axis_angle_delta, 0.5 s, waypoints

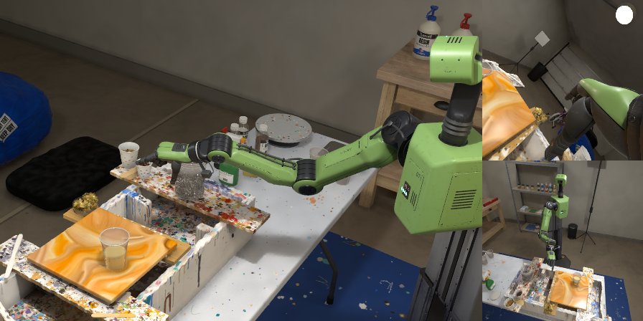R 684 -464 414, 37 -36 -85, 84 -26 48, 71, tips 15 -12 123, 15 105 124, 6 43 74, -10 40 66. Camera 940 1185 1473, -26 -82 -52, -96 25 8

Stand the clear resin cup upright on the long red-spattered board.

position: 4.5 6.7 -1.4; rotation: 0.87 -0.43 -0.22 33.3; gripper: 7.1; thumb: 0.0 0.0 0.0; index: 0.0 0.0 0.0; middle: 0.0 0.0 0.0; ring: 0.0 0.0 0.0
